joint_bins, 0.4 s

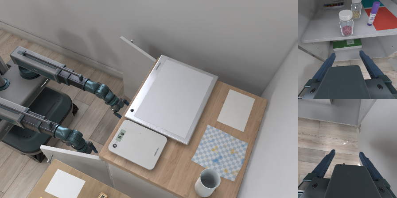R joints -4 78 64 0 -74 1, 655 -129 352, 27 1 -96, 5 -100 0, 80. L joints 0 38 83 0 -40 -1, 754 175 429, 77 0 -64, 0 -100 0, 80. Torso joints 93. Camera 1172 -545 1997, -21 48 -85, 90 44 3

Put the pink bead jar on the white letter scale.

128 128 128 128 128 128 255 128 144 144 128 128 128 255 128
